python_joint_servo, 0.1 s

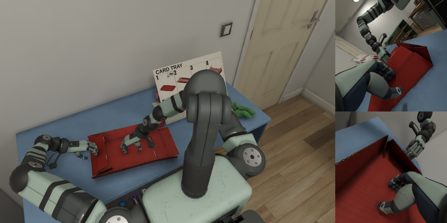R joints 110 14 49 99 16 -1 -69, 478 38 14, 0 0 -100, 39 92 0, 47, tips 11 8 104, 17 66 105, 3 69 105, -10 70 102. L joints 105 39 27 65 -30 -71 -96, 518 224 50, -6 -31 -95, 19 93 -31, 34, tips 12 -16 104, 18 -63 106, 3 -62 106, -10 -62 102. Torso joints 741. Base. Camera -152 192 911, 62 -34 -71, -48 -88 0
right.servo_j([1.918, 0.239, 0.849, 1.734, 0.278, -0.021, -1.205])
right.gripper.move(0.047)
right.move_thumb(0.011, 0.008, 0.104)
right.move_index(0.017, 0.066, 0.105)
right.move_middle(0.003, 0.069, 0.105)
right.move_ring(-0.010, 0.070, 0.102)
left.servo_j([1.830, 0.673, 0.477, 1.131, -0.517, -1.242, -1.668])
left.gripper.move(0.034)
left.move_thumb(0.012, -0.016, 0.104)
left.move_index(0.018, -0.063, 0.106)
left.move_middle(0.003, -0.062, 0.106)
left.move_ring(-0.010, -0.062, 0.102)
torso.move(0.741)
base.move(0.000, 0.000, 0.000)

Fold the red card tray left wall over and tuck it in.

right.servo_j([1.902, 0.236, 0.842, 1.728, 0.272, -0.017, -1.213])
right.gripper.move(0.046)
right.move_thumb(0.012, 0.010, 0.105)
right.move_index(0.018, 0.069, 0.106)
left.servo_j([1.825, 0.667, 0.475, 1.126, -0.515, -1.239, -1.670])
left.gripper.move(0.033)
left.move_thumb(0.013, -0.016, 0.104)
left.move_index(0.018, -0.062, 0.105)
left.move_middle(0.004, -0.062, 0.106)
